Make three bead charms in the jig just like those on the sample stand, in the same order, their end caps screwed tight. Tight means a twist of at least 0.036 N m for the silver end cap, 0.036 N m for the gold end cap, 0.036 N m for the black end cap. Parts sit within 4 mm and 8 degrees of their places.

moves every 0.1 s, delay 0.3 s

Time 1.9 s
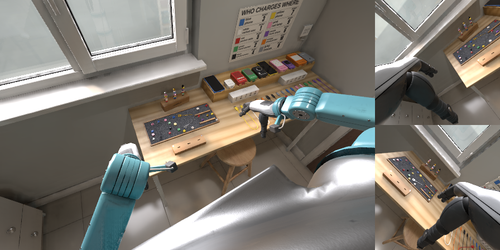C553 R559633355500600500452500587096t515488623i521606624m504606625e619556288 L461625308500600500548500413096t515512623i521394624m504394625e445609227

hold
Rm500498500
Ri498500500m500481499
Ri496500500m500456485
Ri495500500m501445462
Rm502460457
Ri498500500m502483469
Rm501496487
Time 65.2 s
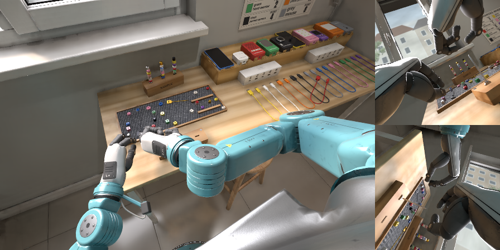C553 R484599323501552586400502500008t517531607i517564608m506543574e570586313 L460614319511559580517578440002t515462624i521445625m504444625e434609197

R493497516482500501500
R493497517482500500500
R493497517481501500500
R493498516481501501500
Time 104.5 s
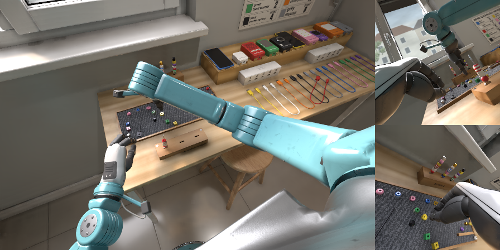C553 R478615359500600500515500599000t514542625i516552626m506543572e542586314 L460614319511559580517578440002t515462624i521445625m504444625e434609197

Rt501456498i500540497m500500502
Rt502469496
Rt501481496i500515496m500500501
hold
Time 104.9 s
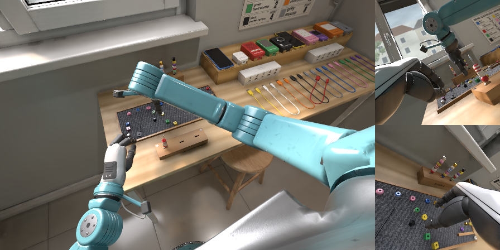C553 R478615359500600500515500599024t514522628i515578629m506543573e542586314 L460614319511559580517578440002t515462624i521445625m504444625e434609197

hold
hold
Rt500505501i500494501
R500501500t500511501i500489501
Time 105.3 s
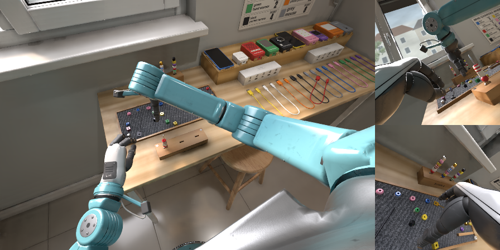C553 R478615359500600500515500599070t515489623i515605624m506543574e542586314 L460614319511559580517578440002t515462624i521445625m504444625e434609197

Rt500514500i500488501
Rt500512497i500488495
Rt500511491i500487487
Rt501513483i501487483
Ri501490488
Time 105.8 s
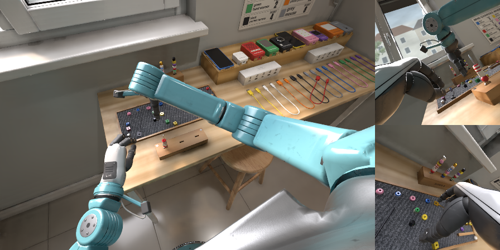C553 R478615359500600500515500599059t515496624i515596625m506543574e542586314 L460614319511559580517578440002t515462624i521445625m504444625e434609197

Rt500510491i501490495
Rt501510497i501490499
Rt501511499i501495500
Rt501509500i501495500
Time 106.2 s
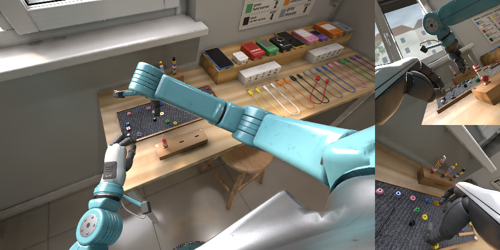C553 R478615359500600500515500599031t516515609i516577609m506543574e542586314 L460614319511559580517578440002t515462624i521445625m504444625e434609197

Rt499497499i500499499
Rt499493500i500498500
Rt500499500i500498500
hold
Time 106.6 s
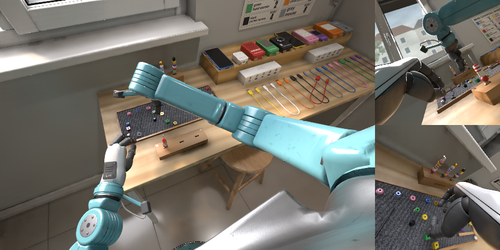C553 R478615359500600500515500599014t517527607i517568608m506543574e542586314 L460614319511559580517578440002t515462624i521445625m504444625e434609197

Rt501504500
Rt501504500
Rt500501499i500498499
Rt500501500i500499500
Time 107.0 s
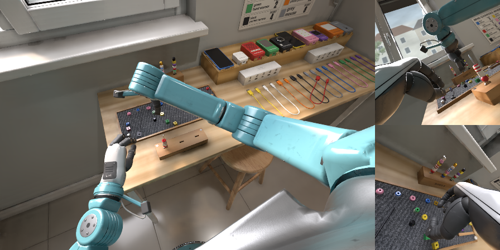C553 R478615359500600500515500599015t517524607i517566608m506543574e542586314 L460614319511559580517578440002t515462624i521445625m504444625e434609197

Ri500499500
Rt500503499i500497499m500500499
R500501500t501500500i500499500m500501500
R500502500t501501500i500501500m500500501
R500503500t500500501m500500501
R500505500
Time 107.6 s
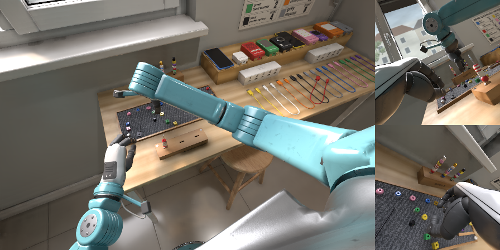C553 R478615359500600500515500599012t517527606i518565608m506543574e542586314 L460614319511559580517578440002t515462624i521445625m504444625e434609197

R501506500
R501508500
R500510500e502501500
R499511500
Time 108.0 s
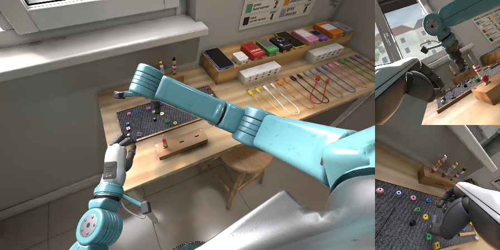C553 R478616359500600500515500599011t518529607i518565607m506543575e543587313 L460614319511559580517578440002t515462624i521445625m504444625e434609197

R500511501
R500512500
R500513500
R500512500
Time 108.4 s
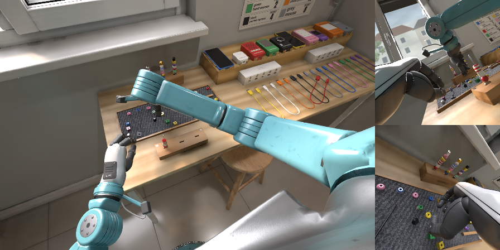C553 R478620359500600500515500599011t517529607i518565607m506543575e543587313 L460614319511559580517578440002t515462624i521445625m504444625e434609197

R500509500
R500506500
hold
hold
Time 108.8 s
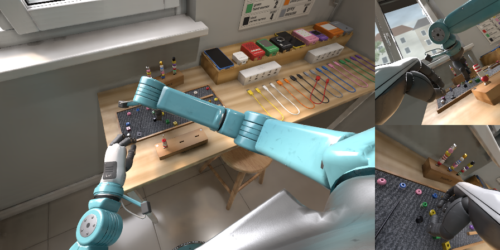C553 R478625359500600500515500599011t517529607i518565607m506543575e544589312 L460614319511559580517578440002t515462624i521445625m504444625e434609197

hold
R500501500
R499503501
R499505501
R499505500
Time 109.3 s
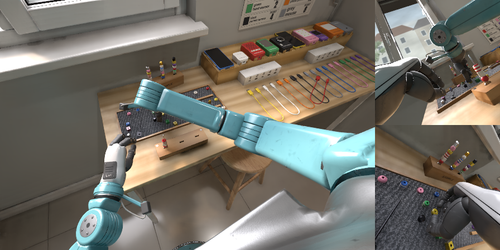C553 R478627359500600500515500599011t517529607i518565607m506543575e544589311 L460614319511559580517578440002t515462624i521445625m504444625e434609197

hold
R500502500
hold
Rt500505499i500495500
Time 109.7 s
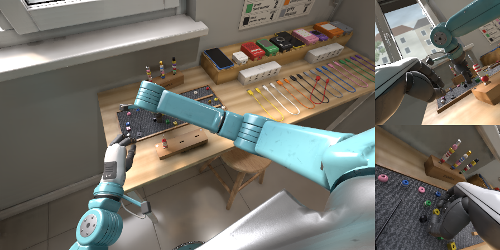C553 R478628359500600500515500599011t517529607i518565607m506543575e543589311 L460614319511559580517578440002t515462624i521445625m504444625e434609197

hold
hold
Rt500502500i500495500
Rt500498500i500499500
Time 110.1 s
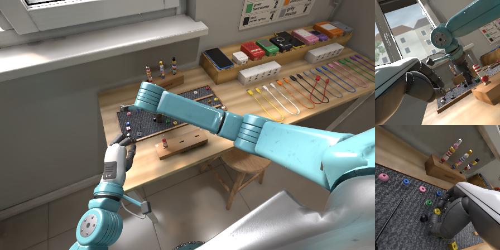C553 R478629359500600500515500599007t517531606i518563607m506543575e543590311 L460614319511559580517578440002t515462624i521445625m504444625e434609198

Rt500500499i500498499m500500498
Rm500500497
R500500500t501503499i501497499m500500497
R500497500m500500497
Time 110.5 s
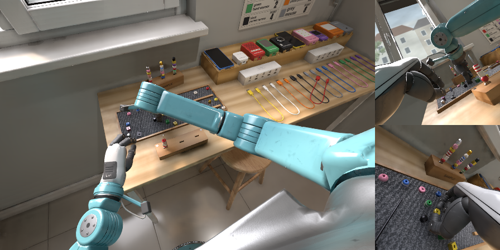C553 R478629359500600500515500599005t517532606i518560608m506543575e543590311 L460614319511559580517578440002t515462624i521445625m504444625e434609198

R500494500t500503499m500500497
R500492500t500503499i500496499m500500497
R499492499m500500497
R500491500t500503499m500500497
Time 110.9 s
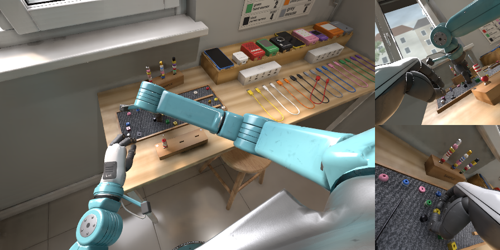C553 R478629359500600500515500599004t518533606i519559607m506543571e543589311 L460614319511559580517578440002t515462624i521445625m504444625e434609197

R500491500m500500497
hold
hold
hold
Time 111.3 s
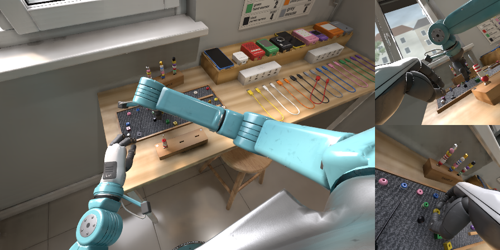C553 R478625359500600500515500599003t518533606i518559608m506544567e543589311 L460614319511559580517578440002t515462624i521445625m504444625e434609197

R500494500
R501487500
R502480498500498500500
R502477495500495500500e506493508
R502478490500491500500
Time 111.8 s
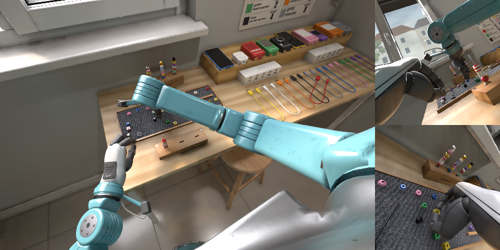C553 R478624359500600500515500599003t518533606i518559608m506544565e543588312 L460614319511559580517578440002t515462624i521445625m504444625e434609197

R502483487500486500500
R501489486500484500500
R501491486500483500500
R501493486499483499500
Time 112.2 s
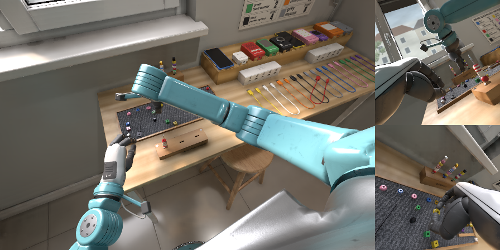C553 R479614357500600500508500600003t518533606i518559608m506544565e545586314 L460614319511559580517578440002t515462624i521445625m504444625e434609197

R502494486499483499500
R503495487500484500500
R503495487500484501500
R502494487499483500500
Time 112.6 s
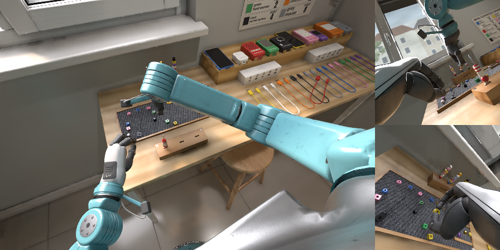C553 R479610351500600500484500599003t518533606i518559608m506544565e552586315 L460614319511559580517578440002t515462624i521445625m504444625e434609197

R502494488499483500500
R502495488500483500500
R502495488500484500500
R501494488500484500500
